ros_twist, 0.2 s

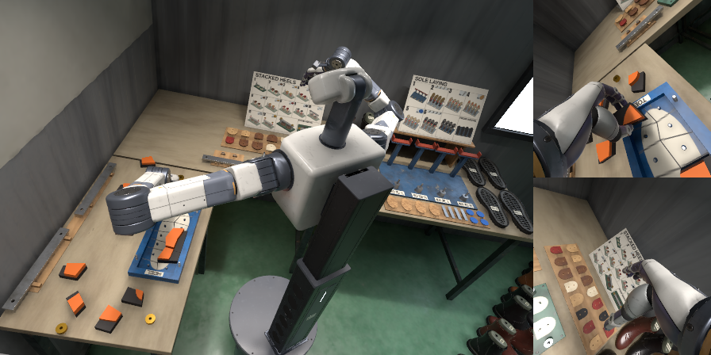R 538 -317 377, 0 0 -100, 100 0 0, 96, tips 15 -12 123, 21 106 124, 4 106 125, -13 107 122, -28 104 102. L 393 375 87, 0 3 -100, -83 56 2, 36, tips 15 -21 124, 24 -73 125, 6 -72 125, -10 -43 56, -22 -42 51. Camera -471 631 1066, 57 -46 -68, -50 -85 16

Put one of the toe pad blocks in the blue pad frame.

right_twist: {linear: {x: 0.000, y: 0.000, z: 0.000}, angular: {x: 0.00, y: 0.00, z: 0.00}}
right_gripper: {position: 0.096}
right_thumb: {thumb_x: 0.000, thumb_y: 0.000, thumb_z: 0.000}
right_index: {index_x: 0.000, index_y: 0.000, index_z: 0.000}
right_middle: {middle_x: 0.000, middle_y: 0.000, middle_z: 0.000}
right_ring: {ring_x: 0.000, ring_y: 0.000, ring_z: 0.000}
right_little: {little_x: 0.000, little_y: 0.000, little_z: 0.000}
left_twist: {linear: {x: -0.002, y: -0.010, z: -0.064}, angular: {x: -0.02, y: 0.02, z: -0.17}}
left_gripper: {position: 0.021}
left_thumb: {thumb_x: 0.000, thumb_y: 0.000, thumb_z: 0.000}
left_index: {index_x: 0.000, index_y: 0.000, index_z: 0.000}
left_middle: {middle_x: 0.000, middle_y: 0.000, middle_z: 0.000}
left_ring: {ring_x: 0.000, ring_y: 0.000, ring_z: 0.000}
left_little: {little_x: 0.000, little_y: 0.000, little_z: 0.000}
